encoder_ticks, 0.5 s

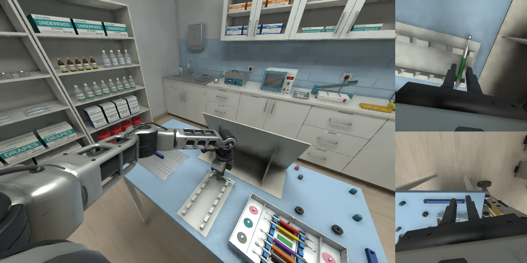R joints 103 98 -109 122 -95 85 109, 300 -420 150, 0 0 -100, -100 -9 0, 22. L joints 71 23 -89 70 -105 78 -50, 518 127 29, 0 1 -100, 99 -14 0, 24. Torso joints 481. Base. Camera 119 41 533, 74 38 -55, 46 -89 0
3221,3161,803,3431,967,3020,3288,22,2854,2313,1037,2843,856,2939,1482,24,481,0,0,2048

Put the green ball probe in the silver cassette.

3221,3161,803,3431,967,3020,3288,22,2846,2309,1034,2834,852,2929,1478,24,481,0,0,2048
